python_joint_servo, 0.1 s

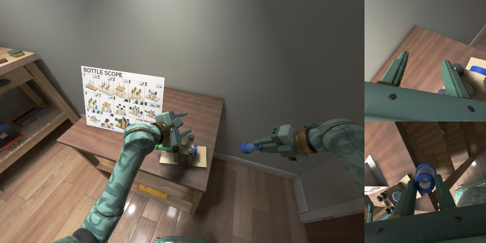R joints 13 46 -2 122 96 -97 88, 448 -270 896, 37 47 -80, -39 -71 -59, 30. L joints 17 2 -24 122 40 -75 140, 508 10 939, 70 -58 -42, -66 -28 -70, 55. Torso joints 300. Base. Head 3 48. Camera 160 4 1334, 67 4 -74, 5 -100 0
right.servo_j([0.221, 0.804, -0.036, 2.131, 1.681, -1.686, 1.536])
right.gripper.move(0.030)
left.servo_j([0.289, 0.033, -0.418, 2.124, 0.693, -1.313, 2.443])
left.gripper.move(0.055)
torso.move(0.300)
base.move(0.000, 0.000, 0.000)
head.move(0.054, 0.837)

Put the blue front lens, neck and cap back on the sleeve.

right.servo_j([0.365, 0.739, -0.106, 2.090, 1.696, -1.683, 1.560])
right.gripper.move(0.024)
left.servo_j([0.289, 0.034, -0.418, 2.124, 0.695, -1.312, 2.442])
